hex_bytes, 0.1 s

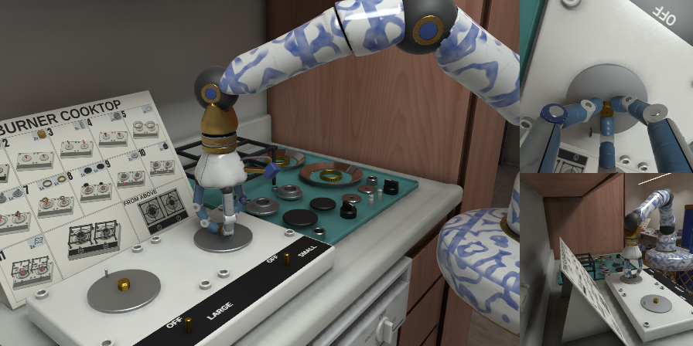R -72 404 774, 0 100 0, -66 0 -75, 12, tips 0 -13 146, 13 6 146, -13 8 145. Base. Camera 472, -1 36 93, 100 2 0

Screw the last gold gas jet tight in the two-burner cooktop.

800800800803804A7BFFF800800800800800800800800800800800800
